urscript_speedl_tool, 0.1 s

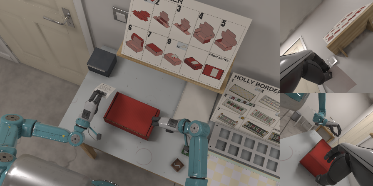R 101 1310 379, -21 97 15, -89 -25 39, 51, tips 15 14 125, 21 81 126, 4 80 125. L -178 1245 514, 37 34 87, -12 94 -31, 0, tips 15 -41 123, 21 -51 125, 4 -52 125. Base. Camera 2281, 0 92 39, 100 0 0

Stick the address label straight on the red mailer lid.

speedl(in_tool([-0.046, 0.011, -0.006, 0.25, -0.05, -0.04]), a=5) # right
rq_move(128) # right
set_thumb([0.000, 0.000, 0.000]) # right
set_index([0.000, -0.021, -0.001]) # right
set_middle([0.000, 0.000, 0.000]) # right
speedl(in_tool([0.166, 0.013, -0.015, 0.00, 0.00, 0.00]), a=5) # left
rq_move(254) # left
set_thumb([0.000, 0.000, 0.000]) # left
set_index([0.000, 0.000, 0.000]) # left
set_middle([0.000, 0.000, 0.000]) # left
set_base([0.000, 0.000, 0.00])
